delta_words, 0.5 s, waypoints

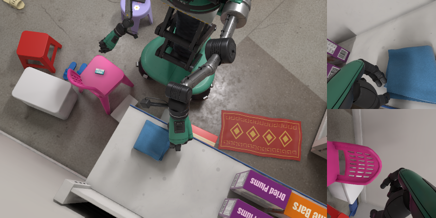R -333 1612 854, -77 61 17, -22 1 -98, 34, tips 15 13 125, 15 80 126, 7 43 74, -10 40 66, -21 39 60. L 55 1037 198, 0 100 4, -9 -4 99, 20, tips 15 -29 125, 23 -64 125, 6 -64 126, -10 -40 66, -21 -39 60. Camera 2189, 2 96 28, 100 -2 0

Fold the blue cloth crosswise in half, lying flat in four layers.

R down 1 tipaway 0 open 1t500499500i500501500m500500500r500500500l499500499 L down 4 tipaway 0 open 1t500500499i500500500m500500500r501500500l500500499
